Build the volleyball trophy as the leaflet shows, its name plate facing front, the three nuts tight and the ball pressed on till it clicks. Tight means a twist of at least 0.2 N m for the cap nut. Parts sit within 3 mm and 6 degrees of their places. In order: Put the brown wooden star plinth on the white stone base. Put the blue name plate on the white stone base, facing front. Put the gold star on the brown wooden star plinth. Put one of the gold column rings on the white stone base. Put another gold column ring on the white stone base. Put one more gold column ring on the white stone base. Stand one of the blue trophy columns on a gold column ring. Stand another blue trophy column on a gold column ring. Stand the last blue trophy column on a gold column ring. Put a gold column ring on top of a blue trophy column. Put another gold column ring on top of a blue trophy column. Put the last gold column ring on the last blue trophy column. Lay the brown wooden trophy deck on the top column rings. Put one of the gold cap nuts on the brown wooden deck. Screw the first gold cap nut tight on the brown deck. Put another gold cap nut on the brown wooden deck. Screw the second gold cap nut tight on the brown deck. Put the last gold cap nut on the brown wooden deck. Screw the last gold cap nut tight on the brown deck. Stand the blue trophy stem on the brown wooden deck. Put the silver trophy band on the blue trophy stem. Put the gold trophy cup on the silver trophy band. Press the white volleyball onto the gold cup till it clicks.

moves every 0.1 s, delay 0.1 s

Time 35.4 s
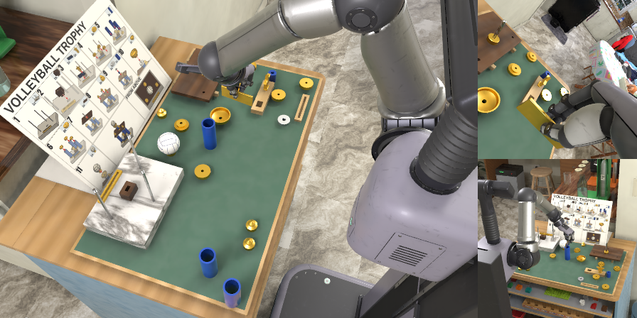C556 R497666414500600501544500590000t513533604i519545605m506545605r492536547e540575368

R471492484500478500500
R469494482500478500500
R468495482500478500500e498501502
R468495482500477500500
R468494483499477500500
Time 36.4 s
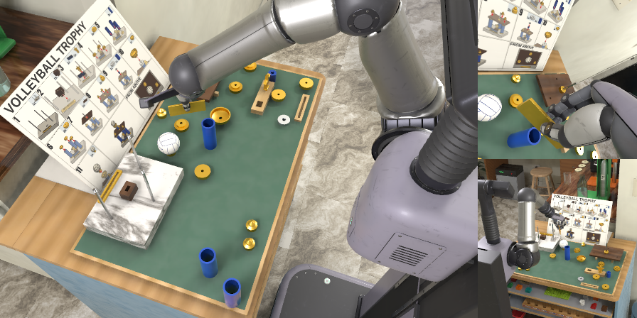C556 R468661399500600500474500597000t513533604i519545605m506545605r492536547e538577368

R467495482500477500500
R468495482500477500500
R469495482500478501500e492507513
R469496482500478501500
R469496482500478501500
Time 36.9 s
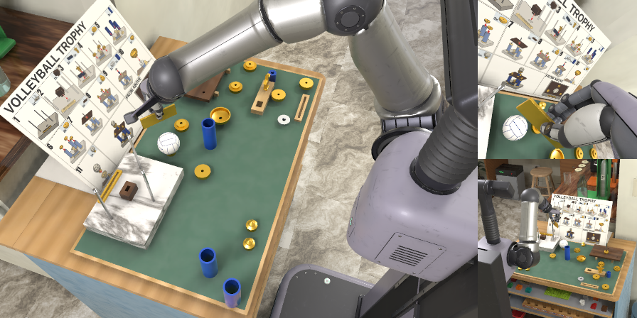C556 R454659391500600500443500582000t513533604i519545605m506545605r492536547e534580373

R468496482500477500500
R468496481500477500500
R466498481500477501500
R463502479500478501500
R459507476500478501500
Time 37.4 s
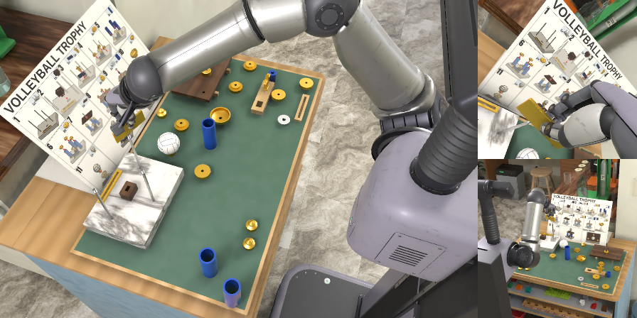C556 R441658384500600500420500560000t513533604i519545605m506545605r492536547e530584377

R458515474500479500500
R460524475500480500500
R468536480499485500500
R480547487499491501500
R491551493
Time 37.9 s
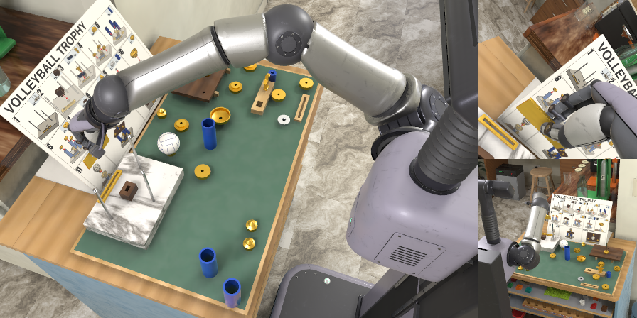C556 R424668375500600500406501535000t513533604i519545605m506545605r492536547e518600379

R498549497e488524497
R501542499
R502534499
R502526500
R502518499
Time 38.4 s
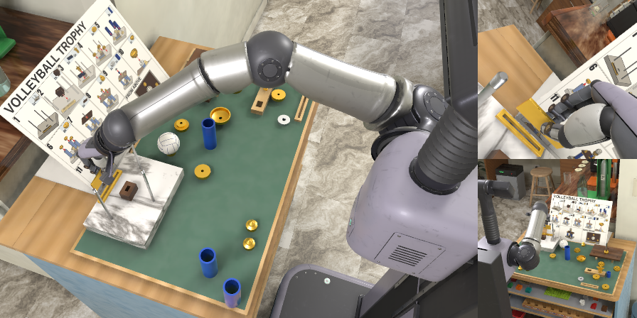C556 R422688374500600499406500534000t513533604i519545605m506545605r492536547e512611378

R501510499
R501504499
hold
hold
hold
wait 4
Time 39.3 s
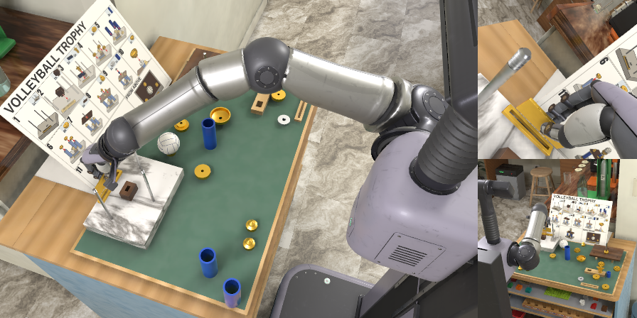C556 R423691374500600499406500534000t513533604i519545605m506545605r492536547e511613377

hold
R501500500501499500500
R502501500
R502503500501499501500
R502504500501500502500
R501505500501500503500t503512495i499493497m499493497
R501506500
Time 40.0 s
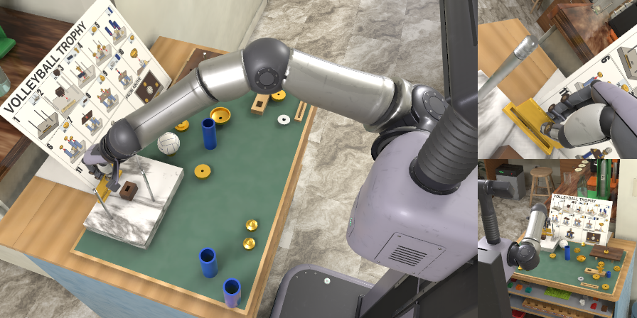C556 R423693374498600501406498533000t513533604i519545605m506545605r492536547e511613376

R501506500501500502500
R502507500501500502500
R501505500
R501503499
R500501499501500501500
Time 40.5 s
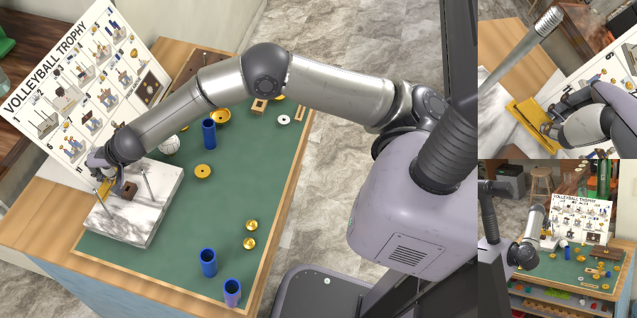C556 R423695375495600502406495533000t514532604i520544605m506544605r492536547e510613374

hold
hold
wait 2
R501499500500499500500
R500499500500498500500
R500500500500497500500
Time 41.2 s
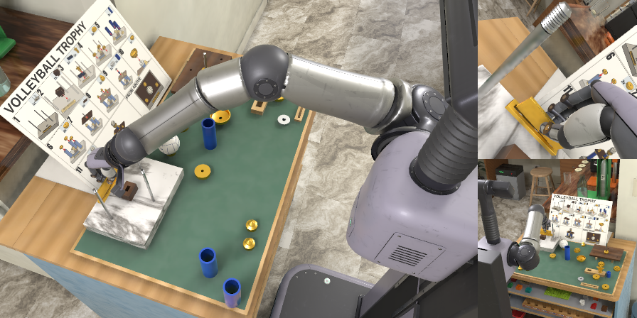C556 R423696375495600503406494532000t514532604i520544605m506544605r492536547e510613373

R499500500500497500500
R500501499
hold
R501502499
R501502499
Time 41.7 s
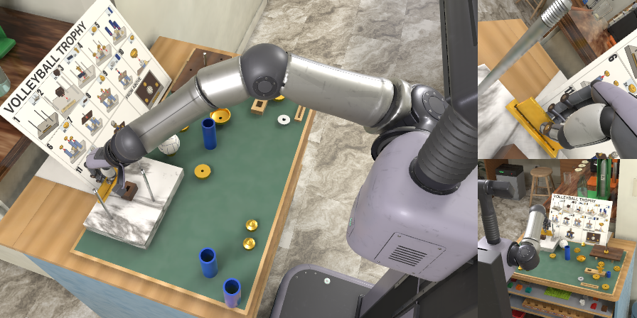C556 R422696375495600502405494529000t514532604i520544605m506544605r492536547e510614374

R501503499t501513496i499494498
R501504499
R500499499
hold
hold
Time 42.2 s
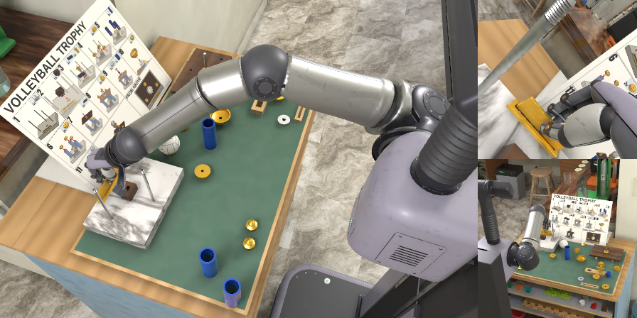C556 R423696375495600502405494529000t514532604i521544606m506544605r492536547e510614374

R501500500
hold
hold
hold
hold
R501499499
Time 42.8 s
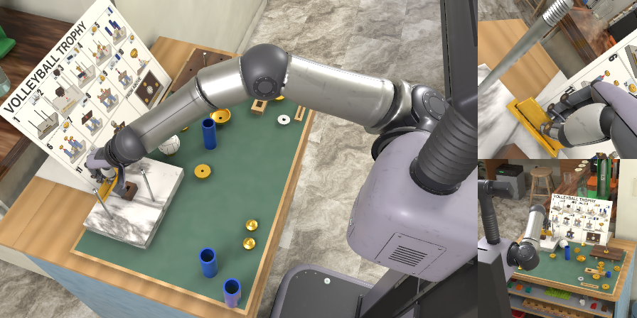C556 R423696375495600502405494529000t514533604i521545606m506544605r492536547e510614374

R502500498
hold
R502501498
R501502499
hold
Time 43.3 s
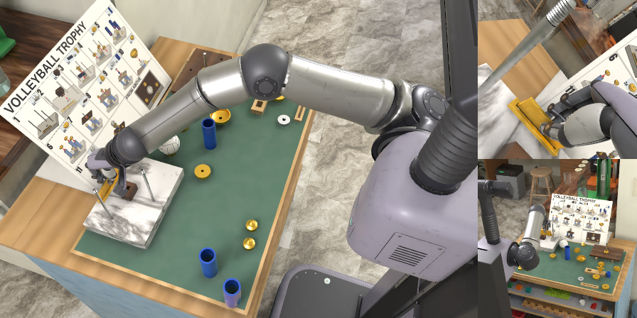C556 R423696374495600502405494529000t514532605i521544606m506544605r492536547e510613374

R500503499
R500504499
R500500499
hold
hold
hold
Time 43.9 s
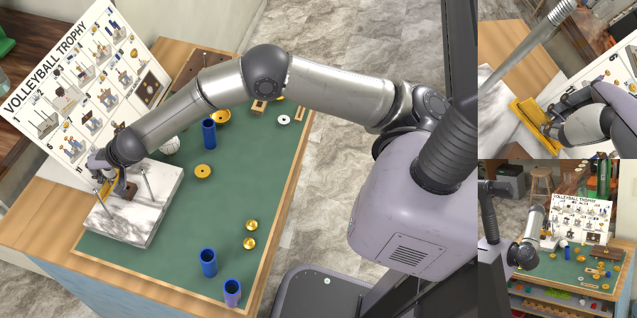C556 R423696374495600502405494529000t514532605i521544606m506544605r492536547e510613374

hold
hold
R500499499t501513495m499495498
hold
hold
R500498500499500499500
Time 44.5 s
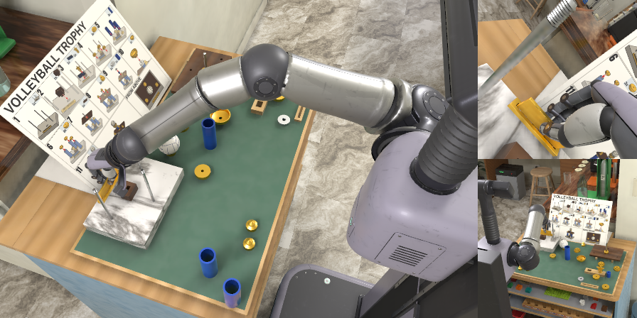C556 R423696374495600502405494529000t514532605i521544606m506544605r492536547e510613374

R500498500499500498500
R500498500499500497500
hold
R501499500499500498500
hold
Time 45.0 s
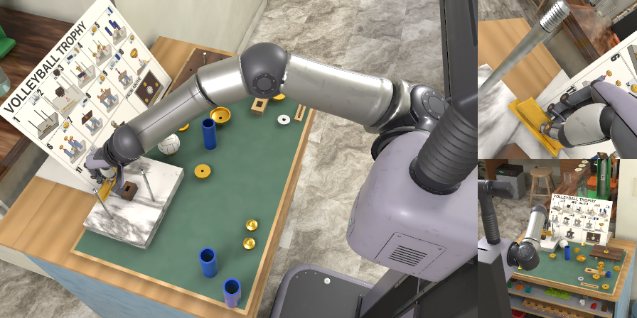C556 R423696374498600501404498529000t514533604i521545606m506544605r492536547e510615376

hold
hold
hold
R500499499
R499499499501501500500
R499500499
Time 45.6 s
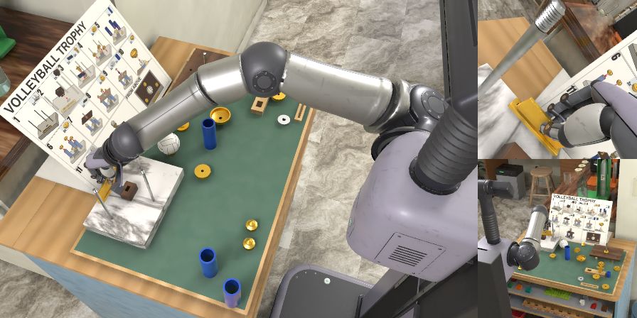C556 R423696374499600500404499529000t514533604i521545606m506544605r492536547e510615377

R500501499
R501502499
R501502499
R501502500
R501502500
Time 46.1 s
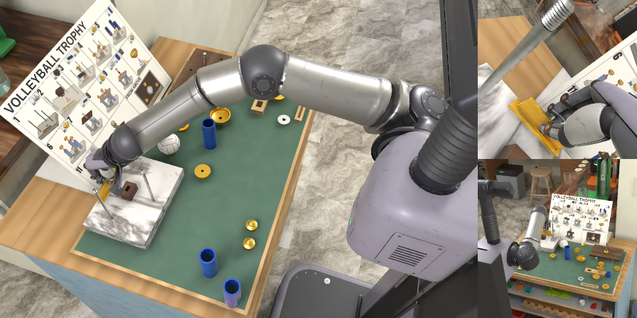C556 R423697374499600501405498530000t514533604i521545606m506544605r492536547e510616376

R501502500
R501502499
hold
hold
R501500500
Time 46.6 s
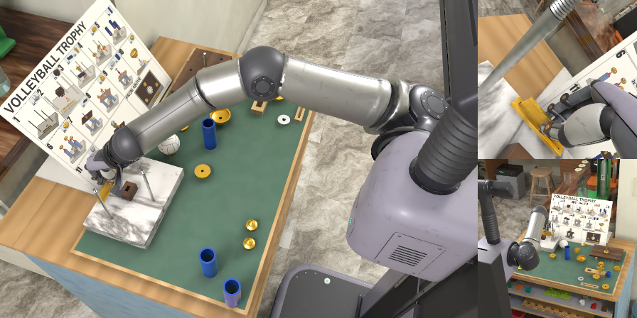C556 R423698374499600501405498530000t514533604i521545606m506544605r492536547e510617376

hold
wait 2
Rt501509497i498495498m499496498
Rt500503499i499498499m500498499
Rt500499500i500501500m500501500
Rt500498500i501502500m500502500
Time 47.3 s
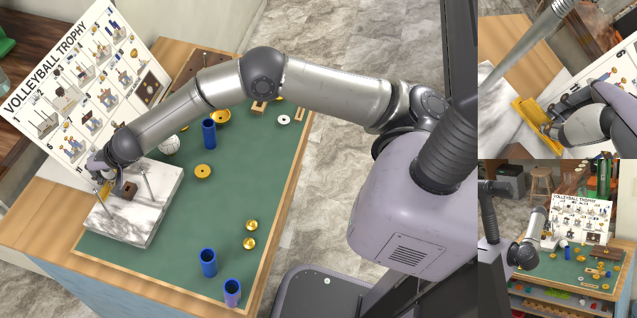C556 R423698374499600501405498530000t514532605i520545606m505545605r492536547e510617376

Rt500497500i500504500m500504500
Rt500496500i500505500m500505500
Rt500489500i500512500m500512500r500499504
Rt499491500i500510500r500498506
Rr500498507
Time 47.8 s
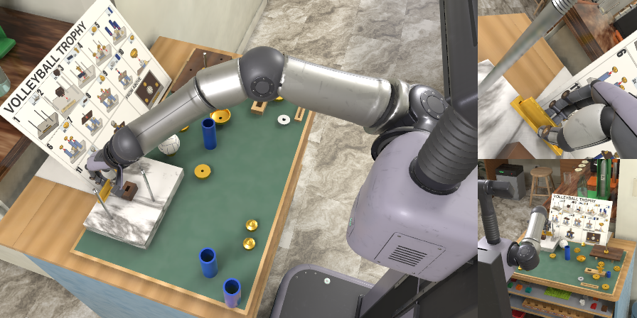C556 R423699375499600501405498530017t514524605i521554606m506554605r492535548e510617376

Ri499503500
Rr500500503
hold
hold
Rr500500501
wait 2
R501494499
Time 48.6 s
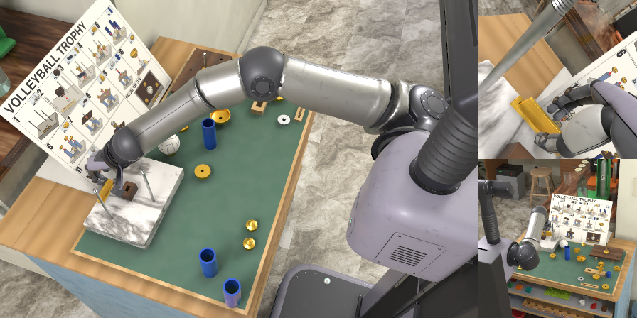C556 R423698375499600501405498530026t513520605i520559606m505559605r492534555e510617376

R501488499
R500478499
R500470500
R500460500
R501452500
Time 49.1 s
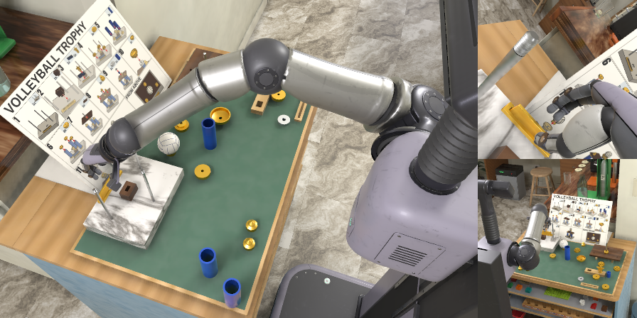C556 R422689375499600501405498530026t513520605i520559606m505559605r492534556e512611377

R501445500
R502442501
R511445507e519471515
R522453515
R535469524499501500500
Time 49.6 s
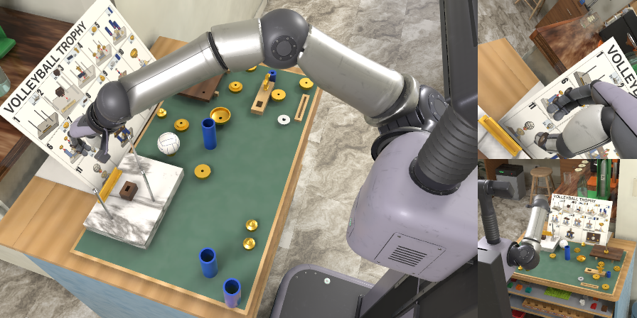C556 R424668376499600501405498530026t513520605i520559606m505559605r492534556e516602380

R543485531
R548495534499502499500
R550498535
R551499535
R551500536500501499500
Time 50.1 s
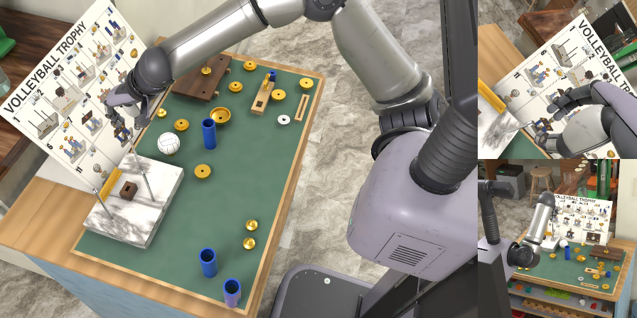C556 R443662390499600500405499532026t513520605i520559606m505559605r492534556e531587389

R550501536e538484522
R548502536500501499500
R546503537
R544505539
R544506540
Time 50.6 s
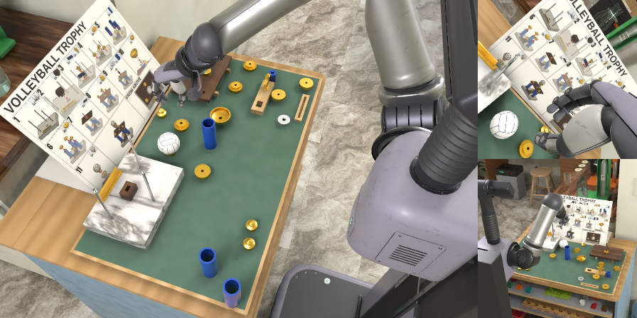C556 R466663408499600500406499533026t513520605i520559606m505559605r492534556e551579400

R544507540
R544508540e540507528
R543508540
R543508541
R543508539500500499500e538509517
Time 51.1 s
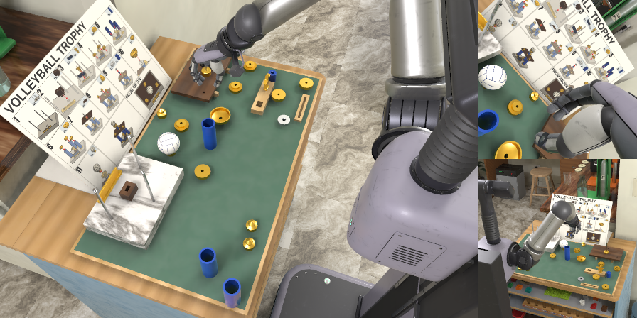C556 R485667426499600500406499533026t513520605i520559606m505559605r492534556e569582411

R536506532e520498499
R528504524e503488485
R520502519e494486482
R518501518e494489486
R520502520e495493490
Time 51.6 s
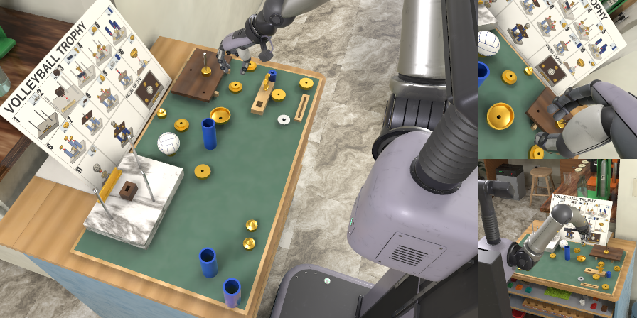C556 R498669438500600499406500533026t513520605i520559606m505559605r492534556e573579408

R522502522e497495492
R524503523e498497495
R524503524e500499499
R529504529e503502503
R534507534e506506508
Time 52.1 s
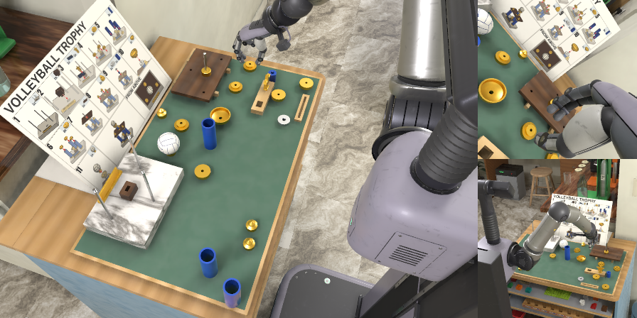C556 R508671447500600500406500533026t513520605i520559606m505559605r492534556e573578406

R533517532
R527529525
R517535514
R508535505
R502526500
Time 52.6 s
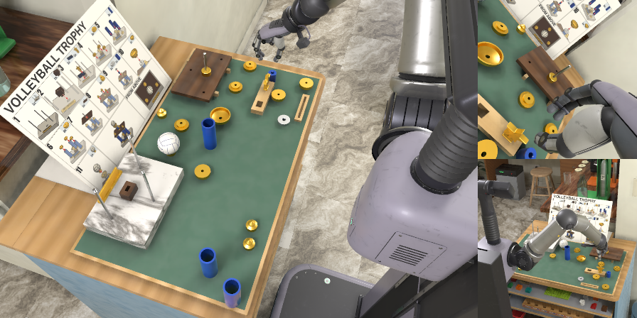C556 R520682459500600499406500533026t513520605i520559606m505559605r492534556e579586416

R500518498
R499509498
R499504499
hold
hold
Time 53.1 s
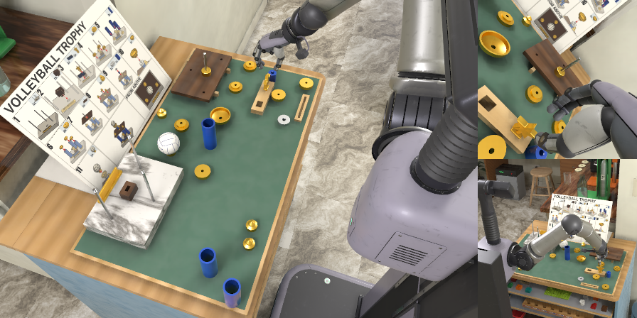C556 R520687459500600500406500533026t513520605i520559606m505559605r492534556e580590420

R500499499
hold
hold
hold
R499499499
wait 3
R500501499t500503499i500498499m500498499
R499504499t500508498i500496499m500496499r500500499
R498507500t500503500i500498500m500498500r500500499
R498510500t500506499i500497500m500497500r500500498
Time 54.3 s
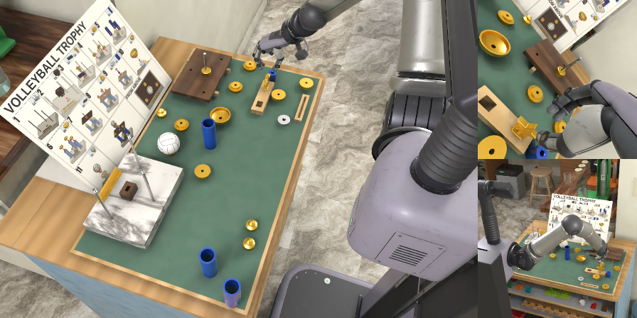C556 R519689459500600500406500533018t513525604i520556605m505556605r492534555e580591420

R498514500t501510498i499495499m500495499r500500497
R498517499t500497500i500501500m500501500r500500501
R499519499t500494501
R500518498t499492502
R500516499
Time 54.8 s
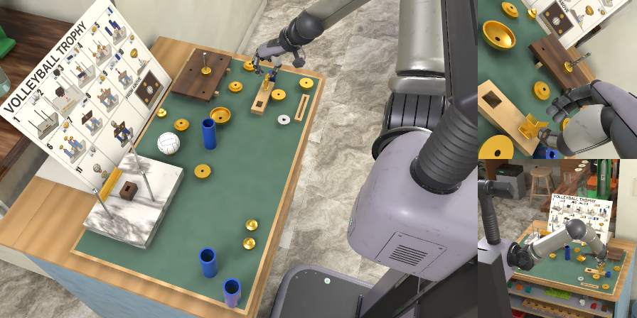C556 R519695459500600500406500533019t513524604i520556605m506556605r492534555e581595424

R500513498
R500509499
R500506499
hold
hold
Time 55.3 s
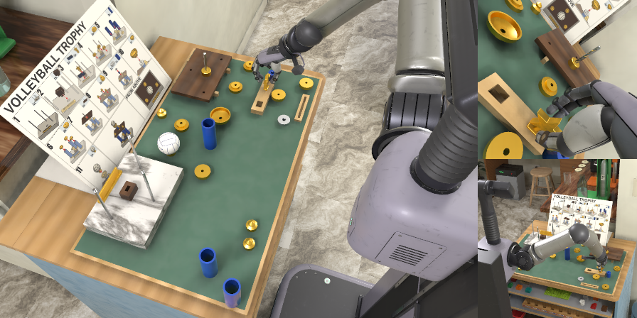C556 R519700459500600500406500533022t512522605i520557605m506557605r492534555e582600427

hold
Rt500506500i500497500m500496500
Ri500496500
Rt500506500i500496500m500495500
Rt500506500i500496500m500495500
Rt500505500i500496500m500495500
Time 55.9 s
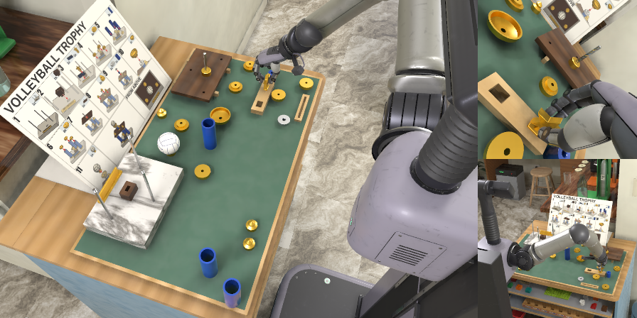C556 R519700459500600500406500533011t513528605i520552605m505551605r492534555e582600427

Rt500505500i500496500m500495500
Rt500501499i500495500m500497500
Rt500503499i500499500m500499500
Rt501510497i499498499m499497498r500500499
Rt502517494i499496498m499494497r500500497
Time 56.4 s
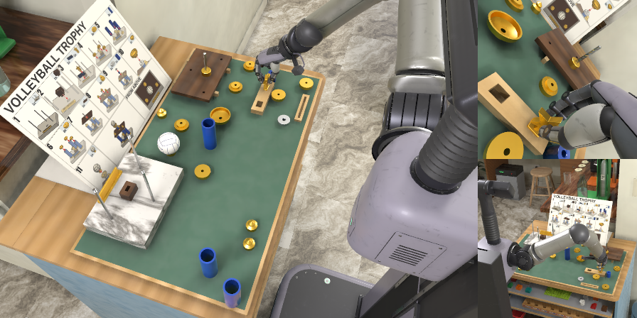C556 R519700459500600500406500533006t513530605i520549605m505549606r492534555e582600427

Rt502519493i499493497m499492496
Ri499492497
Ri499491497m500491496r500500498
Rr500500498
Rr500500498
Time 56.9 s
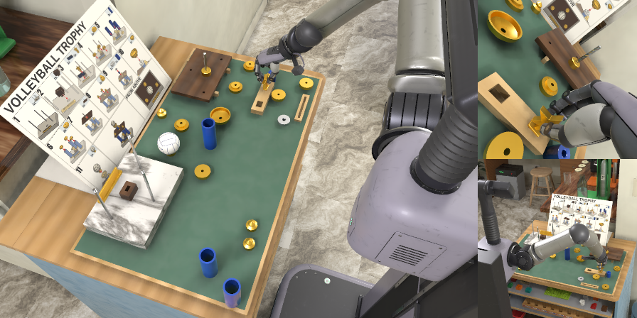C556 R519700459500600500406500533004t513532604i520549605m506548605r492534551e582600427

hold
Ri498492497r500500498
R499495499
R499491499
R499483499r500501498
R500476499
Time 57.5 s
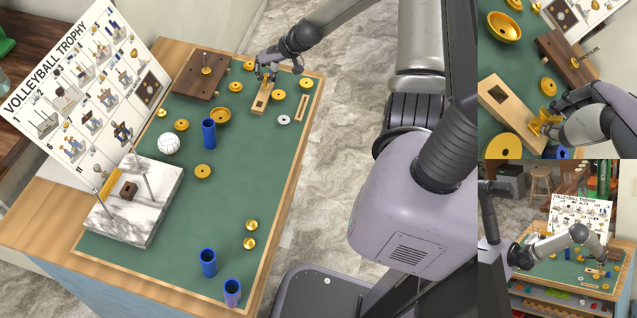C556 R519699459500600500406500533004t513532605i520549605m506548605r492534549e582599427

R500467499
R500461499e490469477
R500458499r500501499
R500459500
R500464500
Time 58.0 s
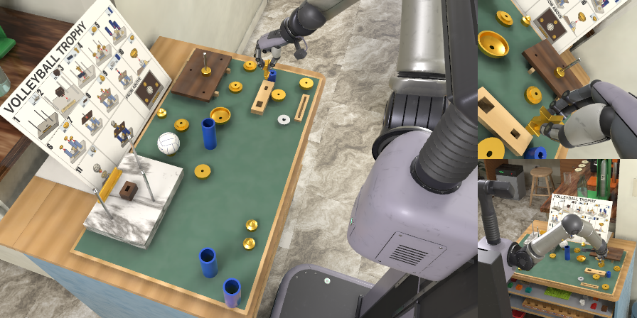C556 R519684459500600500406500533004t513532605i520549605m506548605r492535547e578586416

R500471500
R500479499
R500485499
hold
hold
